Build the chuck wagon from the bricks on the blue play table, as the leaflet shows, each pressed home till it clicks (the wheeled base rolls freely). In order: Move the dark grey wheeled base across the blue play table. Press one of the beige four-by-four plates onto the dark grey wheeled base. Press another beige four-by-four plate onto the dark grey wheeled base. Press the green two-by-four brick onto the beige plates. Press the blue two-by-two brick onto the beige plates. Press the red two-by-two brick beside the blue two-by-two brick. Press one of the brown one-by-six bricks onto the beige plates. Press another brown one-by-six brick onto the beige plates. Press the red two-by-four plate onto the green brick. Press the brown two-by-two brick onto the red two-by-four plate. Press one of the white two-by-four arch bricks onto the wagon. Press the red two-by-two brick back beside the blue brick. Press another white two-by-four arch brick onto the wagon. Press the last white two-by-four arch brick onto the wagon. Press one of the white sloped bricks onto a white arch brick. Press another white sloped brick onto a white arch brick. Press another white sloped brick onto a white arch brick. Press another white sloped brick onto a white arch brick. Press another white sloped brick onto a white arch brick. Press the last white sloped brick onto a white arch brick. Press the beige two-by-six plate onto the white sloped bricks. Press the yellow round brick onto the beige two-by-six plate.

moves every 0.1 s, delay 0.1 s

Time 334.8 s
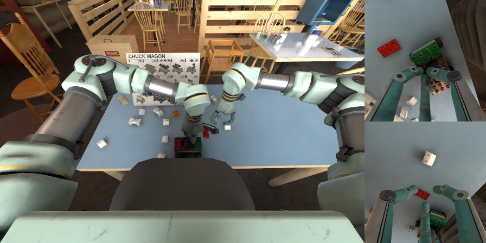C551 R545617345500600500495500400037t500473647i523513646m477514646e605551310 L509622324501600500502500400008t500512646i510492648m491493648e440547328 E500552

Li503499501
Li499504498m491493503
Li497506498
Li497507497m494494502
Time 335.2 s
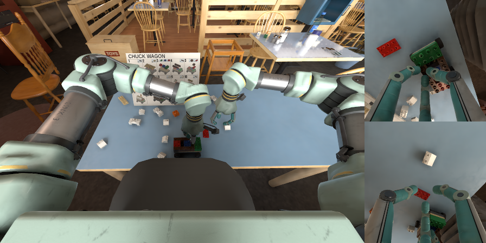C551 R545617345500600500495500400037t500473647i523513646m477514646e605551310 L509621324500600500502500400013t500511646i513489649m487492648e441546328 E500552

Li497504498m495495502
L498502500t500502501i499501499
L494502499t500507500i505497500m491493501
L488501498499500500500t500507500
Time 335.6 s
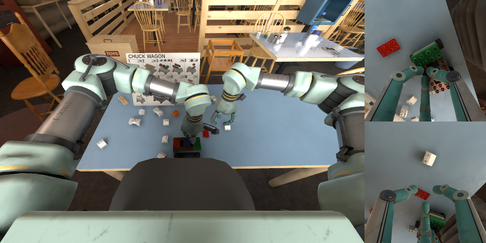C551 R545617345500600500495500400037t500473647i523513646m477514646e605551310 L509621324500600500502500400011t500512647i511494647m486492648e441546328 E500552

L482501497i504497500m491493501
L478500496
L476500496499500500500m496495501
L476500496m498497500
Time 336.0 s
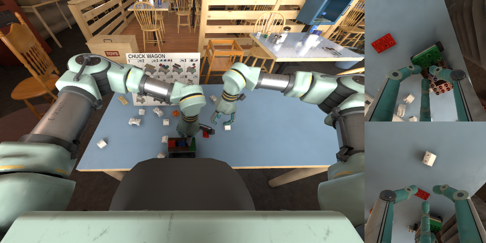C551 R545617345500600500495500400037t500473647i523513646m477514646e605551310 L504622323499600500502500400024t500518646i516491647m479488648e437546328 E500552

L480500497499500500500m500498500
Lm501499500
Lm502501500
Lm502502500
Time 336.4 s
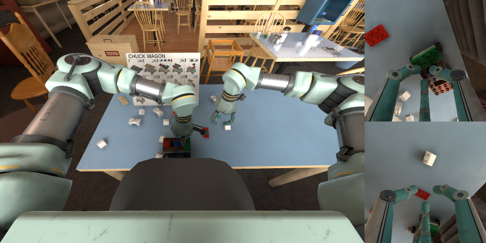C551 R545617345500600500495500400037t500473647i523513646m477514646e606551310 L499622322499600499502499400025t500518646i516491647m480486647e431546327 E500552

Lm502503500
Lm502503500
Lm502503500
L499500499m502503500
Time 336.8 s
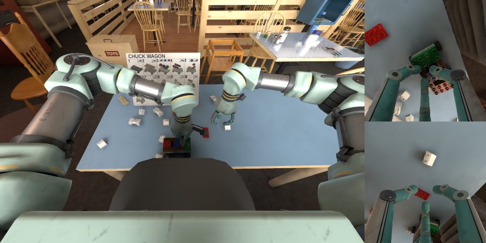C551 R545617345500600500495500400037t500473647i523513646m477514646e605551310 L498622322499600499502499400022t500518646i516491647m483489647e431546327 E500552

L499503499
L499505499m501502500
L499508498
L499510498
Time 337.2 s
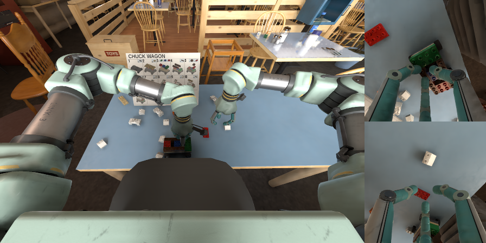C551 R545617345500600500495500400037t500473647i523513646m477514646e606551310 L498622322500600499502499400020t500518646i516492646m485491646e431546327 E500552

Lm499501501
L498511498i500498501
hold
L498512497m498500502
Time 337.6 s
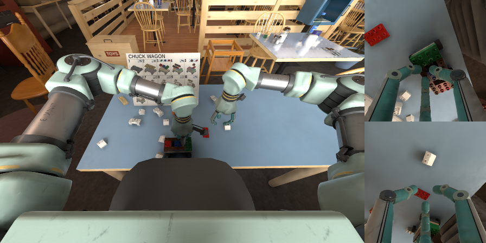C551 R545617345500600500495500400037t500473647i523513646m477514646e605551310 L499622323500600500502500400019t500518646i516493645m485492645e431546328 E500552

Li500497502
Li500496502m497499503
hold
Li500495503m497498503
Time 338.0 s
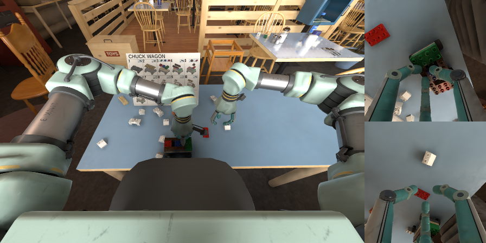C551 R545617345500600500495500400037t500473647i523513646m477514646e605551311 L499622323500600500502500400019t500518646i516493645m485492645e431546328 E500552

L497512497m496498503
hold
Li500494503m496498504
hold
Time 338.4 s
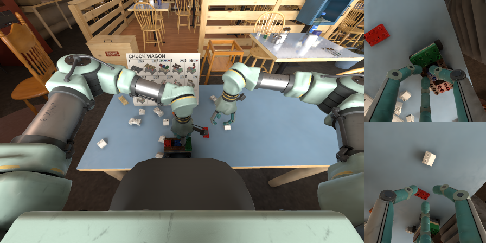C551 R545617345500600500495500400037t500473647i523513646m477514646e605551311 L499622323500600500502500400019t500518646i515492646m485492645e431546328 E500552

Li501494503
Li501493503m496497504
Li502493503
hold
Li502492503m495497504
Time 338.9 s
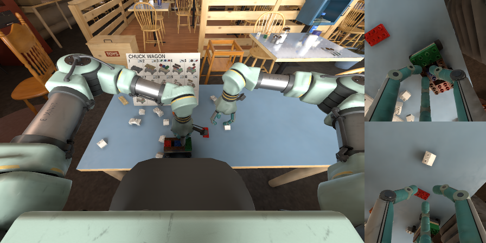C551 R545617345500600500495500400037t500473647i523513646m477514646e605551311 L499622323500600500502500400019t500518646i515492646m485492646e431546328 E500552

hold
L499500500500500500500m495496504
L498503499499500500500
L498506498498500500500i503492503m494497504
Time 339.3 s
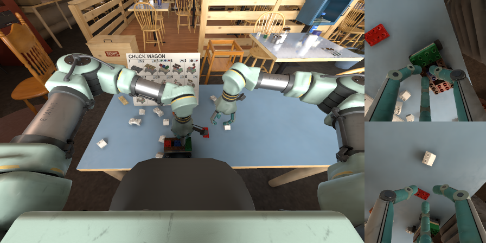C551 R545617345500600500495500400037t500473647i523513646m477514646e605551311 L499622323500600500502500400019t500518646i515490647m485491647e431546328 E500552

L498505498m494496503
L498503498
L499503498i504496503
L502503499
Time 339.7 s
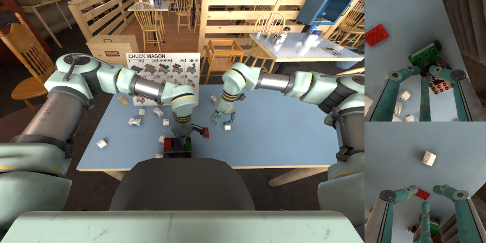C551 R545617345500600500495500400037t500473647i523513646m477514646e605551310 L498622322500600499502499400021t500518646i514488647m485490647e431546328 E500552

L505503499i505497502m494497502
L507503499i506498502m494497502
L509503499
L511503499i507499502m494498502
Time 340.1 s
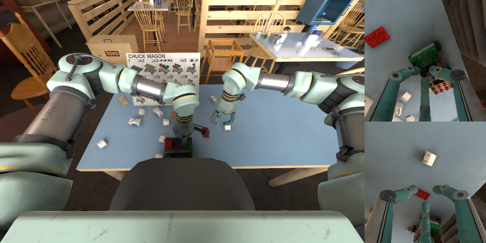C551 R545617345500600500495500400037t500473647i523513646m477514646e605551310 L500622322500600499502499400021t500518646i514488647m484490647e432546328 E500552

L512504499
L513504499i507500501
L512504500i507501501
L512504500i507501502m493498502
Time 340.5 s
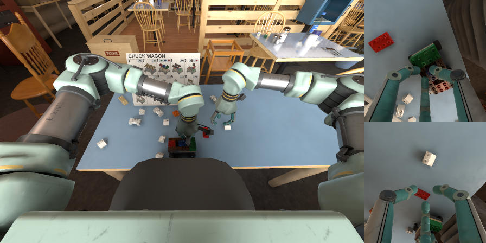C551 R545617345500600500495500400037t500473647i523513646m477514646e605551310 L504622322500600499502499400021t500518646i515488647m485490647e436546328 E500552

L512503499i506501502m493498502
L511503499
L509503498i506501502
L506503498i505501502
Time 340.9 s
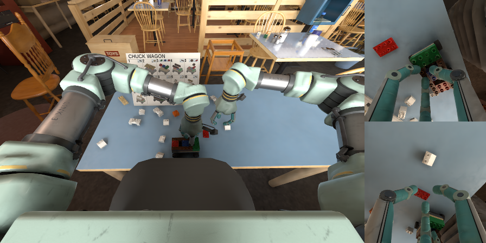C551 R545617345500600500495500400037t500473647i523513646m477514646e605551310 L508622323500600499502499400022t500518646i517490647m484491647e440546328 E500552

Lm494498502
hold
hold
L499502499
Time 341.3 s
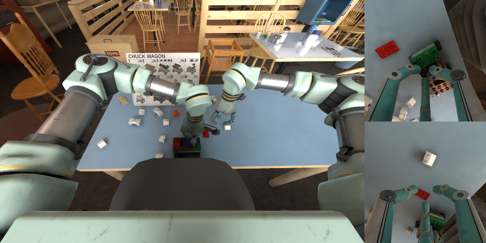C551 R545617345500600500495500400037t500473647i523513646m477514646e605551310 L509622323500600499502499400022t500518646i517491647m483490647e441546328 E500552

L499500499m496498501
L499497499
L499495499i504500501
L499493499i502500501m500500501
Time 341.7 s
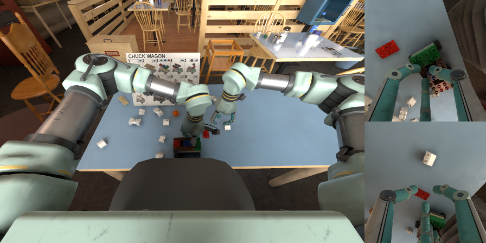C551 R545617345500600500495500400037t500473647i523513646m477514646e605551310 L509621323500600499502499400025t500518646i519491648m480489647e442546328 E500552

Li499500500m503502499
L499495499i496500499m504502499
hold
L499498499m502501499
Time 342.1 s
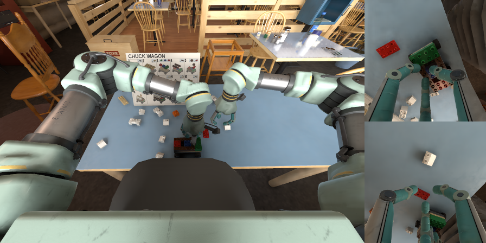C551 R545617345500600500495500400037t500473647i523513646m477514646e605551310 L509620322500600498502498400023t500518646i518491648m482490647e441545328 E500552

hold
Lm501500500
L498499499
L493499499
L488500499
L483500499501499500500
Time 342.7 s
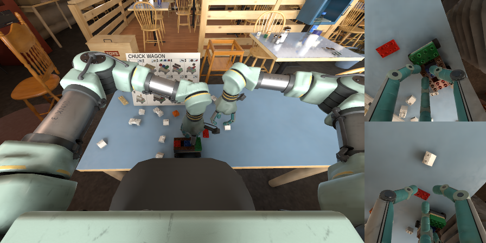C551 R545617345500600500495500400037t500473647i523513646m477514646e605551310 L508620322500600498502498400021t500518646i517491647m484491647e441545328 E500552

L482500499
L481499498
L481499498
L481499498
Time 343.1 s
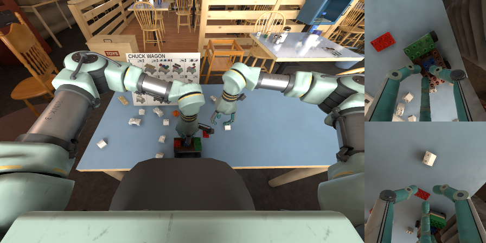C551 R545617345500600500495500400037t500473647i523513646m477514646e605551310 L503620322500600499503499400021t500518646i517491647m484491647e436545328 E500552

L482500498501500500500
L487499499
L492499499
hold
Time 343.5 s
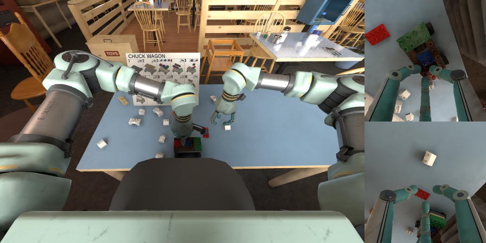C551 R545617345500600500495500400037t500473647i523513646m477514646e606551310 L498620322500600500503500400021t500518646i517491647m484491647e431544327 E500552

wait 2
L499500499
L499502499
L499505499
L500507499
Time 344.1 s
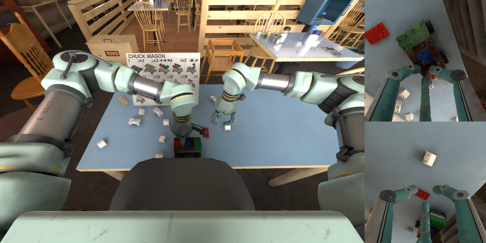C551 R545617345500600500495500400037t500473647i523513646m477514646e606551310 L498621322499600500503500400021t500518646i517491647m484491647e430544327 E500552

L500508499
L499509499
L498510498i500499500
L498511498499500500500
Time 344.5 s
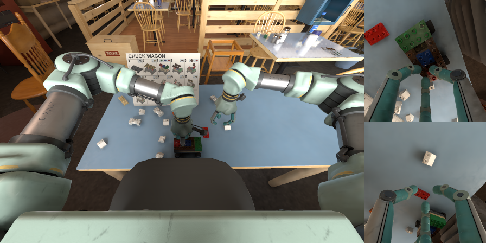C551 R545617345500600500495500400037t500473647i523513646m477514646e606551310 L498622323500600501503501400020t500518646i516492646m484491646e431545327 E500552

L498511498
L498512498
Li499498502m500498502
L497512497i499497502
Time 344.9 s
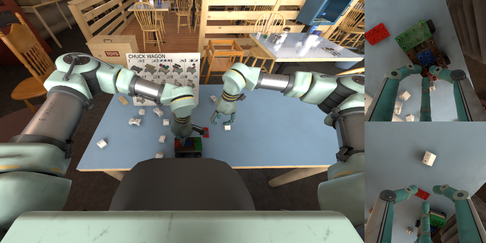C551 R545617345500600500495500400037t500473647i523513646m477514646e605551311 L498622323500600501503501400020t500518646i517493645m484492645e431545328 E500552

hold
Li498496503m500497503
L497513497m500496503
Li498495503
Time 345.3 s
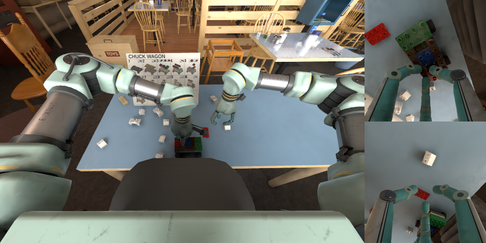C551 R545617345500600500495500400037t500473647i523513646m477514646e605551311 L498622323501600501503501400020t500518646i517493645m484492645e430545328 E500552

L497513497
Li499494503m500495503
hold
hold
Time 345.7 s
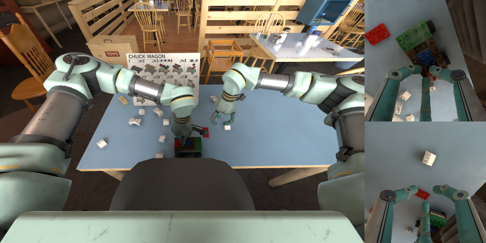C551 R545617345500600500495500400037t500473647i523513646m477514646e605551311 L498622323501600501503501400020t500518646i516492646m484492646e430545328 E500552

Li499494503m500495503
L499500500500500500500i499493503m500494503
L498502499499500500500
L497503498498500501500i500493502
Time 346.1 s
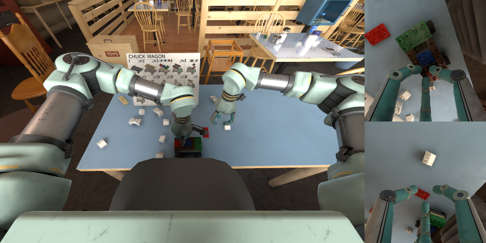C551 R545617345500600500495500400037t500473647i523513646m477514646e605552311 L498622323501600501503501400020t500518646i515492647m484492647e430545328 E500552

L497501498
L497496498
L498491499i502496501
L498485499
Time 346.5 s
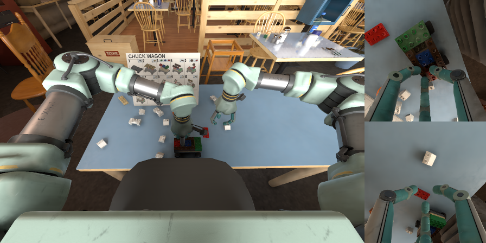C551 R545617345500600500495500400037t500473647i523513646m477514646e605551310 L498621322500600500503500400021t500518646i514488648m485489648e430545327 E500552

L498475498i502502499m499502499
L496469497500499500500i501504498m500504498
L488466499500494500500i500504498
L478468500500488500500
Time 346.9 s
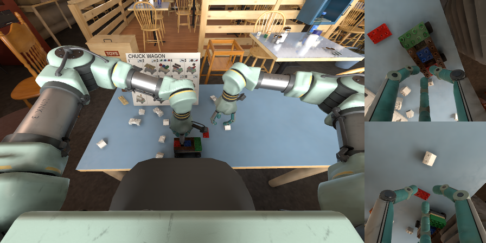C551 R545617345500600500495500400037t500473647i523513646m477514646e606551310 L498616322500600500503500400023t500518646i516488647m484489648e430540326 E500552

L467476502500483500500i500501500
L460484503500480500500i500501500
L456491504500479500500
L454494504500479500500
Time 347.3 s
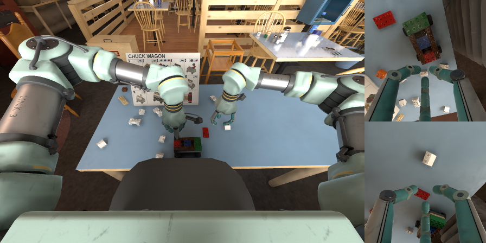C551 R545617345500600500495500400037t500473647i523513646m477514646e605551310 L489607323500600500518500402021t500518646i516490646m484490647e421535324 E500552

L454497504500479500500
L454498505499478500500
L454498505499478500500
L454498505499478500500
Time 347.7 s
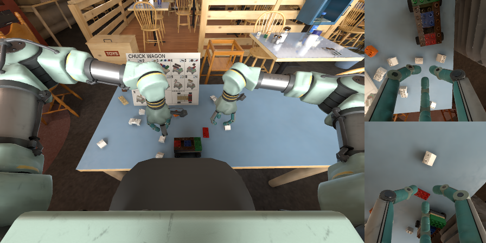C551 R545617345500600500495500400037t500473647i523513646m477514646e606551310 L476606325500600499540499408021t500518646i516491646m484490647e407535319 E500552

L454498505500478500500
L455498504500478500500
L455498505500478500500
L454498505500478500500
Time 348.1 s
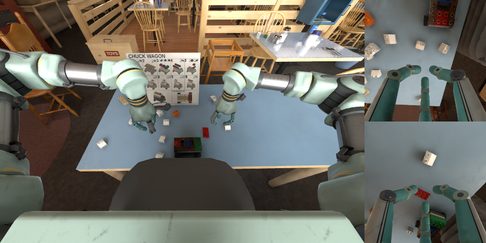C551 R545617345500600500495500400037t500473647i523513646m477514646e606551310 L461606327501600499561498420021t500518646i516491646m484490647e393536312 E500552

L454498505500478500500
L454498504500478500500
L454497504500478500500
L455497504500479501500
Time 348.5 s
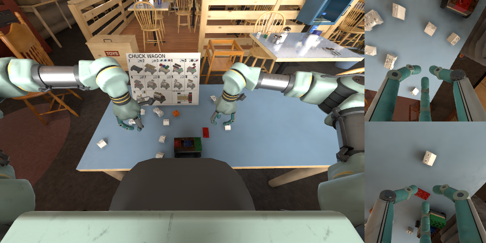C551 R545617345500600500495500400037t500473647i523513646m477514646e606551310 L447606329502600499578498437021t500518646i516491646m484490647e382537303 E500552

L457497503500480501500
L462498503499482501500
L469498502500485500500
L476499502500489500500
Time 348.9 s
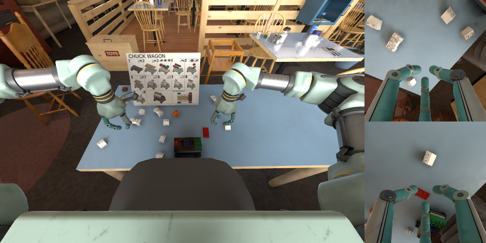C551 R545617345500600500495500400037t500473647i523513646m477514646e606551310 L434605330501600499590498456021t500518646i516491646m484490647e373539294 E500552

L485499501500493500500
hold
hold
hold
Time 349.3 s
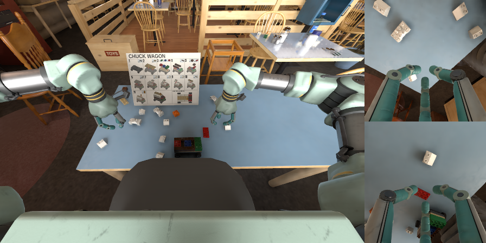C551 R545617345500600500495500400037t500473647i523513646m477514646e606551310 L427605331502600499594498465021t500518646i516491646m484490647e370539290 E500552

hold
hold
hold
L502498499
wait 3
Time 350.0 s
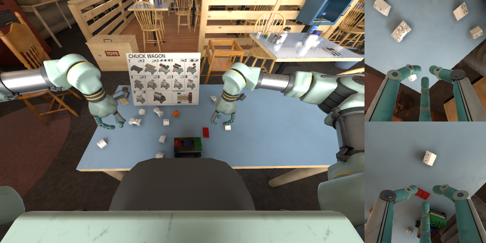C551 R545617345500600500495500400037t500473647i523513646m477514646e606551310 L428605331502600499594498465021t500518646i516491646m484490647e370539290 E500552

hold
Rt500499500i501500501m499500501
Rt500491503i509505503m491504503
Rt500475505i524514505m476514505
Rt500458502i538522502m462522502
Rt500458497i538522497m462522497
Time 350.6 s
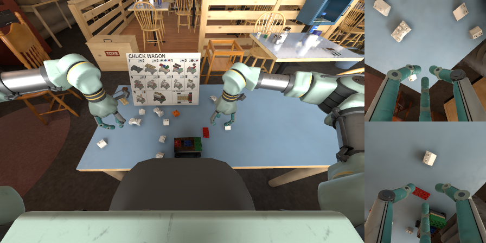C551 R545617345500600500495500400059t500462650i532519650m467519650e606551310 L428605331502600499594498465021t500518646i516491646m484490647e370539290 E500552

hold
Rt500485496i512507496m488507496
hold
hold
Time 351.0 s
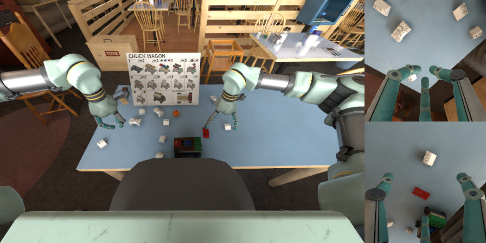C551 R545617345500600500495500400142t500420648i569540648m431540648e606551310 L428605331502600499594498465021t500518646i516491646m484490647e370539290 E500552

R497501499t500507500i497498499m503498499
R492503499t500513500i490494500m510494500
R486507499t500512500
R481510499t500509499i491495499m509495499
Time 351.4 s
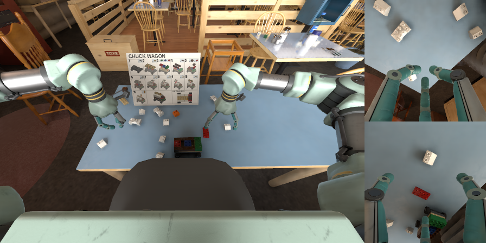C551 R544618345500600500495500400135t500425647i565538647m434538647e605552311 L428605331502600499594498465021t500518646i516491646m484490647e370539290 E500552

R476514499t500506499i491495499m509495499
R474516499500501500500t500505500i491495500m509495500
R474520498t500505500i490494500m510494500
R477523498t500507500i489494500m511494500
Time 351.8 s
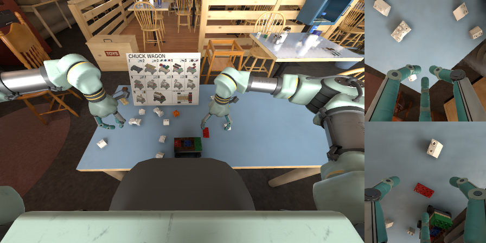C551 R537622345500600500495500400110t500435646i554531647m446531647e600555314 L428605331502600499594498465021t500518646i516491646m484490647e370539290 E500552

R484526499t500508500i490494500m510494500
R490526499t500508500i490494498m510494498
R496523500t500508500i490494494m510494494
R498518499t500508500i490494491m510494491
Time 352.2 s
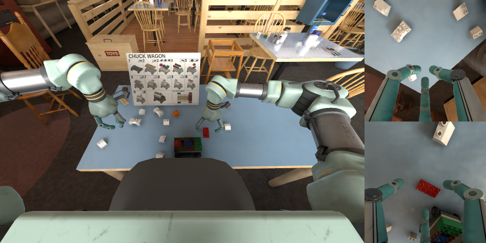C551 R532630345501600500494500400085t500444647i541524646m459524646e595560316 L428605331502600499594498465021t500518646i516491646m484490647e370539290 E500552

R500511500t500508500i489494488m511494488
Rt500512494i496498494m504498494
Rt500512491i497498495m504498495
Rt500512489
